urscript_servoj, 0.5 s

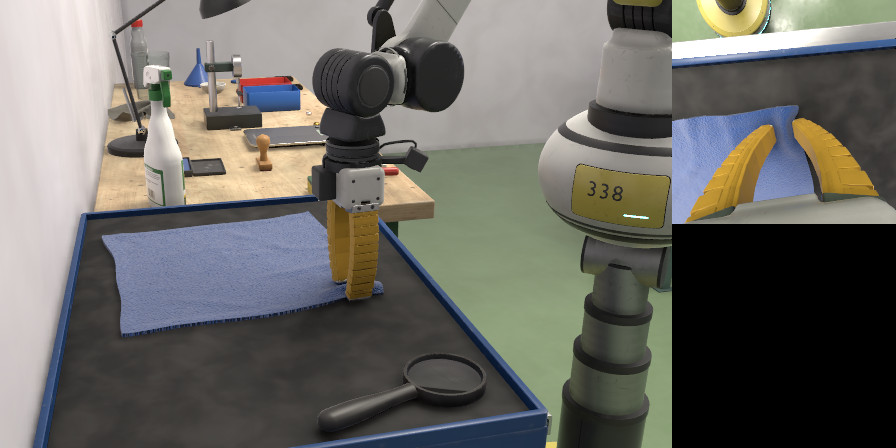R joints 21 56 141 0 90 18, 619 -225 7, 0 0 -100, 63 78 0, 27. Torso joints 287. Camera 1374 212 421, -80 -49 -35, -52 86 0
servoj([0.3634, 0.9785, 2.4530, -0.0024, 1.5687, 0.3138])
rq_move(194)
set_torso([0.287])

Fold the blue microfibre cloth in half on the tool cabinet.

servoj([0.3725, 0.9766, 2.4606, -0.0025, 1.5682, 0.3042])
rq_move(235)
